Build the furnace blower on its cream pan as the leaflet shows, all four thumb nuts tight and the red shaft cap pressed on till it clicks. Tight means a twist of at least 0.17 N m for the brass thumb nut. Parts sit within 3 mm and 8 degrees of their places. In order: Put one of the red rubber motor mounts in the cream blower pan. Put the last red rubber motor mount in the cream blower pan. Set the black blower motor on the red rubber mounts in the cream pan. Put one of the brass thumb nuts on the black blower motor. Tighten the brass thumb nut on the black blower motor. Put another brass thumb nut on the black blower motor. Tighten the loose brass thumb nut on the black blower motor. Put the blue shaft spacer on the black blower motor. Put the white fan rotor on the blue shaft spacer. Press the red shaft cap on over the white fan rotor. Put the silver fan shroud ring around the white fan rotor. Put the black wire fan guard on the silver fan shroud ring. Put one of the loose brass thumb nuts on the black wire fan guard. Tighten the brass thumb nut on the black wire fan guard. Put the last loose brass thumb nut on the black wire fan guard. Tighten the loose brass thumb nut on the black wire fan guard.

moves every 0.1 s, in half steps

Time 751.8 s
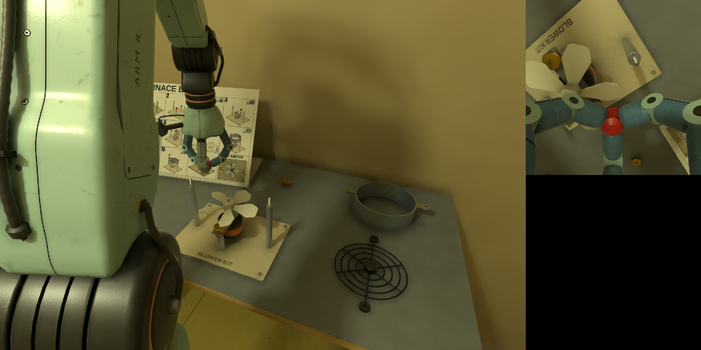C532 R470589401499600500498500600012t500485631i512507631m488507631e469473334

R569528443499504498500
R553550456
R530554474497502499500
R513544490
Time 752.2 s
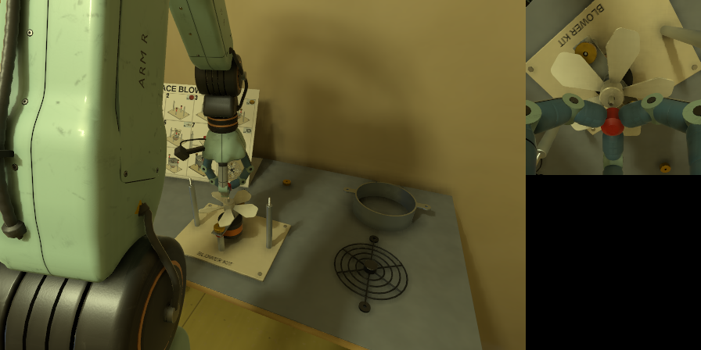C532 R479599392499600500499500600012t500485631i512507631m488507631e473473333

R503526497
hold
R500500500
hold
hold
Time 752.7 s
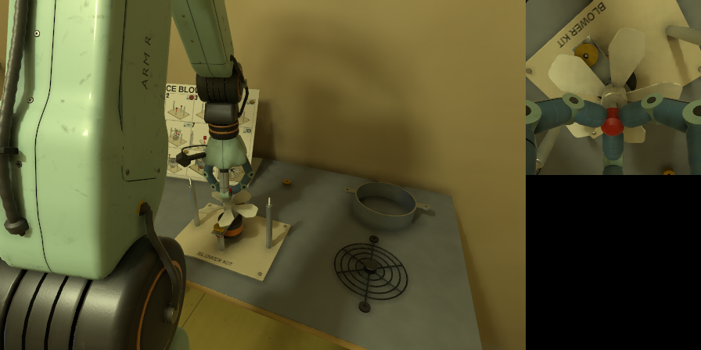C532 R480601392500600499499501600012t500485631i512507631m488507631e473474335

R501502502502502499500
R501506502
R500508500
R500508500
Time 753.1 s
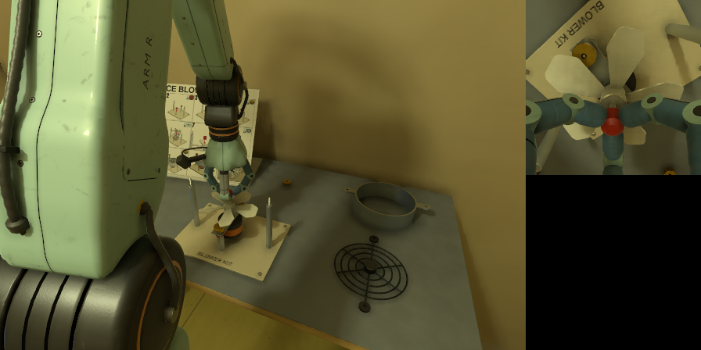C532 R480602393500600500500500600012t500485631i512507631m488507631e473474336

R500508500
R500508500
R500506500
R500508500
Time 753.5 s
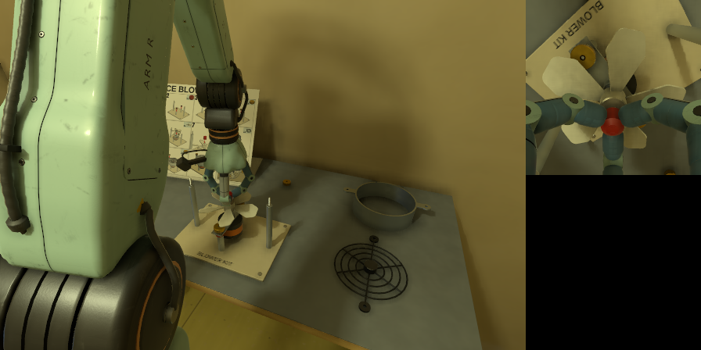C532 R480604393500600500500500600012t500485631i512507631m488507631e473475337

R502510499
R502508499
R501506502
R501506502
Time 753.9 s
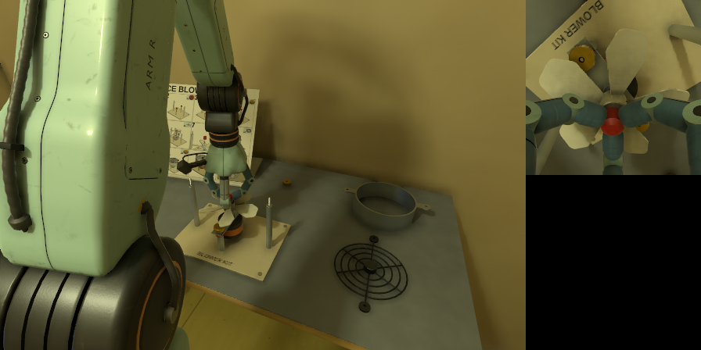C532 R480605393500600500500500600012t500485631i512507631m488507631e474476338

R501506502
R500500500
hold
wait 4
R503504501t500512493i482491485m519490484
